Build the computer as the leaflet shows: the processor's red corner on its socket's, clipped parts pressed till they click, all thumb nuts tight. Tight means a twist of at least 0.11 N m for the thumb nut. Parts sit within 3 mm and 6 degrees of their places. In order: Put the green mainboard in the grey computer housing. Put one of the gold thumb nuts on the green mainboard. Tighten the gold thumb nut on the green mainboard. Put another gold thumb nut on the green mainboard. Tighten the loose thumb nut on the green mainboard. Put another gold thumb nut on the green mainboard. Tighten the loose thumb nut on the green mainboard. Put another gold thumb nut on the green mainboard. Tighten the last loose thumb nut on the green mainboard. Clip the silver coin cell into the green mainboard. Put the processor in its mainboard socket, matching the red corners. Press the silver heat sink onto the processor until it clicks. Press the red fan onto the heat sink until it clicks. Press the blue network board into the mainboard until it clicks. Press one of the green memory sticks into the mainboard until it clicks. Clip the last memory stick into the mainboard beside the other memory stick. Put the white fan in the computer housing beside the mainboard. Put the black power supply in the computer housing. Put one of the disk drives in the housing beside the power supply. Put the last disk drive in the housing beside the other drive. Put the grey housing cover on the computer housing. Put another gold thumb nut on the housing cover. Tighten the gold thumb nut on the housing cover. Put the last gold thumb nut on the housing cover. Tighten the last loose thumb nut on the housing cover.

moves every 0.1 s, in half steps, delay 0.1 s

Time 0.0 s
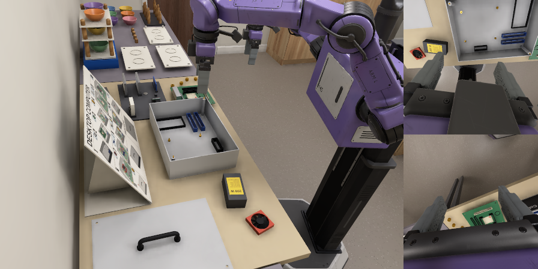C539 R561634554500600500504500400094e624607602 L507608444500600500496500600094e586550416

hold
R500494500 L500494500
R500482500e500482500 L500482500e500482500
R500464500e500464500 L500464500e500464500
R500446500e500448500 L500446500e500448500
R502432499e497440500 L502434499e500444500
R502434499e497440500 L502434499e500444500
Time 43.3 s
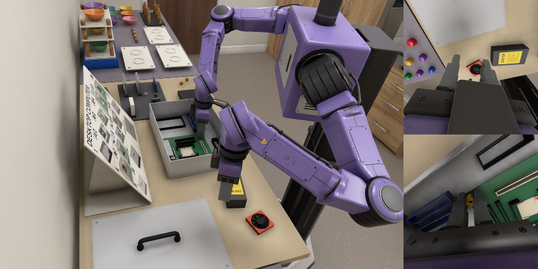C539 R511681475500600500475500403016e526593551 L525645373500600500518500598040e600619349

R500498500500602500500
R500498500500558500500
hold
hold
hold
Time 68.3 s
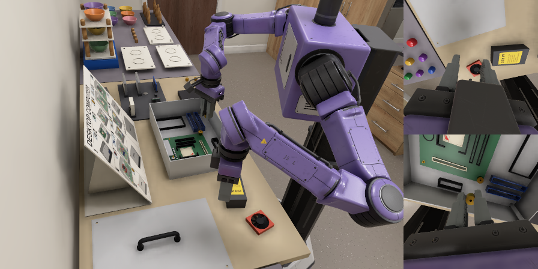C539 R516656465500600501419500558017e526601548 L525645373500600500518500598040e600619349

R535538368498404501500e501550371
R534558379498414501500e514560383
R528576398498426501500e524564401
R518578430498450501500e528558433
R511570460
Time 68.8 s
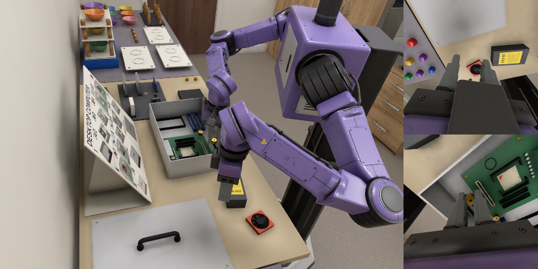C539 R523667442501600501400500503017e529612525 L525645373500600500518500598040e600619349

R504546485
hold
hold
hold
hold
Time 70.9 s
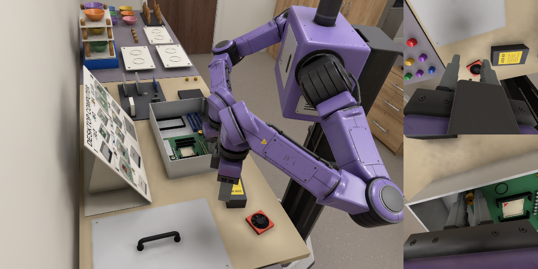C539 R523676440501600500403500476017e532618523 L525645373500600500518500598040e600619349

R500520500
hold
hold
hold
R500500500
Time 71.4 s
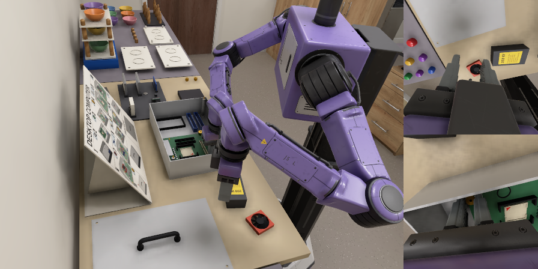C539 R523679440501600500403500477017e532619523 L525645373500600500518500598040e600619349

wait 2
R500502500
R500504500501506502500
R498504501501544502500e503502500
R498502501500586500500
R498502501500620500500e498498501
R498502501500634500500e497496500
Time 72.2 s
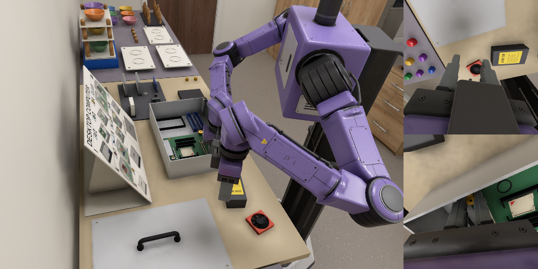C539 R523679440500600500401500513017e532619523 L525645373500600500518500598040e600619349

R498502501500640500500
R498502501500640500500e494490499
R500502500500642500500e495490496
R500502500502640499500e496492498
R500502500502640499500e496490498
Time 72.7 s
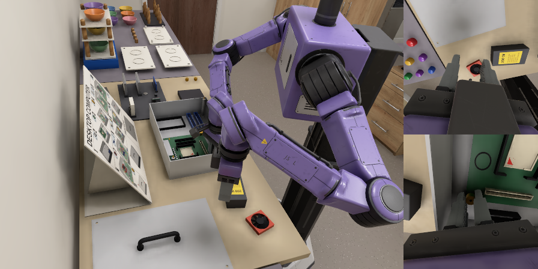C539 R523679440500600500456500590017e531617523 L525645373500600500518500598040e600619349

R500502500502640499500e496490498
R500502500500640500500
R500502500500642500500e494488499
R500502500500640500500e494488499
R500502500502642499500e496490498
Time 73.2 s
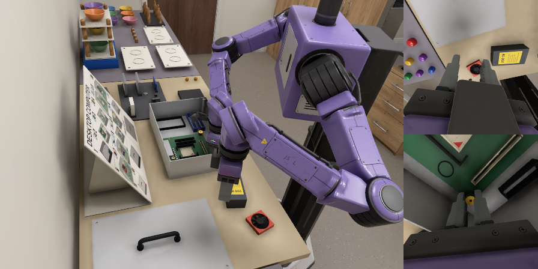C539 R523679440500600500542500591016e530615523 L525645373500600500518500598040e600619349

R500502500502640499500e495488496
R500502500502640499500e495488496
R500502500502640499500
R500502500500640500500e495486496
R500502500500642500500
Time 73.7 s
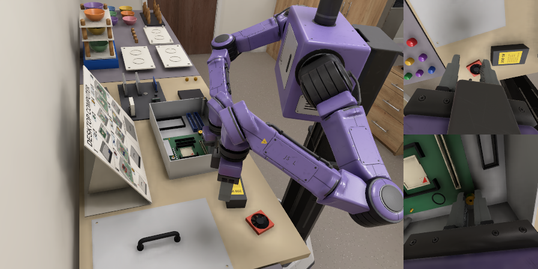C539 R523679440500600500600500505016e529611523 L525645373500600500518500598040e600619349

R500502500500642500500e496488498
R500502500500640500500
R498502501500640500500e495488496
R498502501500640500500
R498502501500640500500e495486496
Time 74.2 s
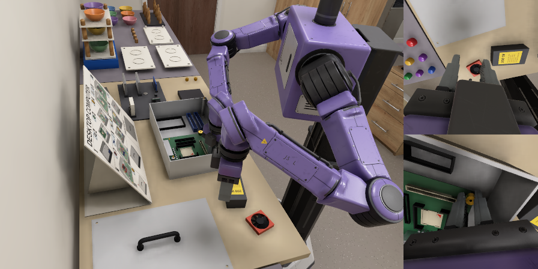C539 R523679440500600500559500419016e527608522 L525645373500600500518500598040e600619349

R498502501500640500500e495484496
R498502501500640500500e496486495
R498502501500642500500
R498502501500634500500e495480494
R498502501500598500500
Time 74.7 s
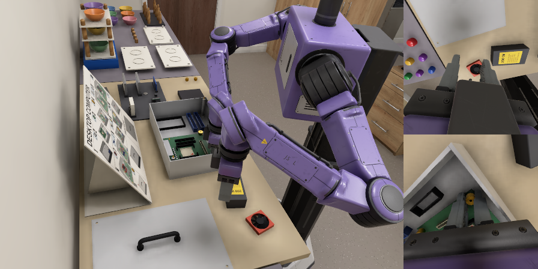C539 R523679440500600500465500406016e526603521 L525645373500600500518500598040e600619349

hold
hold
hold
hold
hold
R498502501500500500515
